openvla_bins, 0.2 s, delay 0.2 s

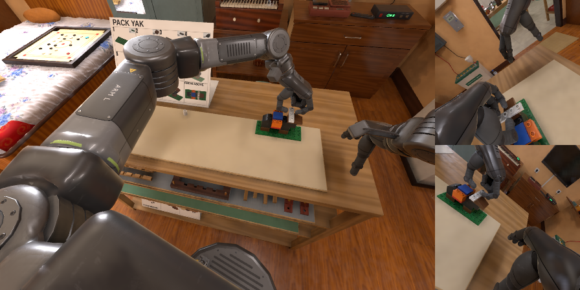R 357 19 492, 4 59 81, 24 -79 56, 96, tips 15 -12 123, 21 106 124, 4 106 125, -13 107 122, -28 104 102. L 238 -103 596, 1 65 76, -97 -18 16, 11, tips 18 -28 106, 18 -65 107, 7 -43 69, -10 -42 60, -22 -39 55. Base. Head 28 50. Camera 532, -4 -59 -81

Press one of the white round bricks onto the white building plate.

127 128 128 128 128 128 255 128 128 128 128 128 128 128 128 128 128 128 128 128 128 128 87 123 141 130 131 130 33 128 128 128 128 128 128 128 128 128 128 129 129 128 128 129 128 128 128 128 128
